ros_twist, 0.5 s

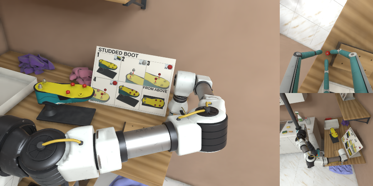R 576 -447 37, 0 0 -100, 5 100 0, 33, tips 0 -23 200, 20 11 200, -20 12 199. Camera -238 -472 840, 78 19 -60, 29 -95 8

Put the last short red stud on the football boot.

twist: {linear: {x: -0.005, y: 0.000, z: -0.029}, angular: {x: 0.00, y: 0.00, z: 0.02}}
gripper: {position: 0.033}
thumb: {thumb_x: 0.000, thumb_y: 0.000, thumb_z: 0.000}
index: {index_x: 0.000, index_y: 0.000, index_z: 0.000}
middle: {middle_x: 0.000, middle_y: 0.000, middle_z: 0.000}
